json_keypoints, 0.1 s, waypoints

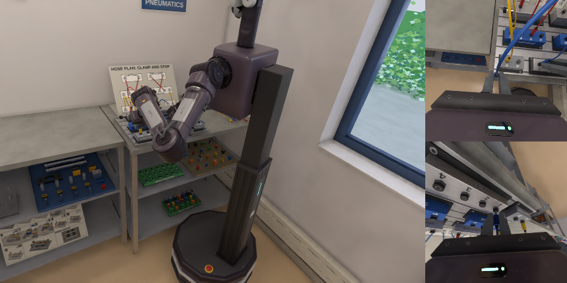R 407 67 919, 52 25 -81, -43 90 0, 13. L 404 250 981, 54 -20 -82, -34 -94 1, 11. Base. Camera -458 1032 1612, 43 -75 -51, -82 -56 14
{"right": {"points": [343.9, 37.4, 1016.9, 413.7, 52.7, 919.1, 399.8, 82.2, 919.2]}, "left": {"points": [339.3, 273.6, 1079.2, 399.2, 235.0, 981.4, 409.7, 264.2, 981.2]}, "base": [0.0, 0.0, 0.000]}

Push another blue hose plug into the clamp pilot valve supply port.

{"right": {"points": [344.6, 37.6, 1013.6, 410.8, 57.9, 915.1, 402.1, 75.9, 915.0]}, "left": {"points": [339.4, 273.6, 1079.0, 401.1, 240.1, 981.1, 407.8, 259.0, 981.0]}, "base": [-0.3, 0.3, 0.000]}
